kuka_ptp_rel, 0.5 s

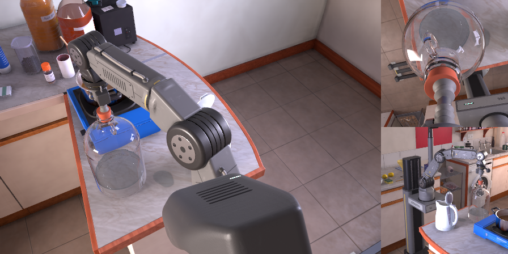R joints -3 30 20 61 -10 91 21, 580 141 331, 1 0 -100, 0 -100 0, 0. Torso joints 535. Base. Camera -134 239 996, 60 -31 -74, -46 -89 -1

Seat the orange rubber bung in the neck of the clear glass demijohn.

PTP_REL {A1 -0.10, A2 -0.06, A3 -0.07, A4 0.43, A5 0.04, A6 -0.39, A7 0.11}
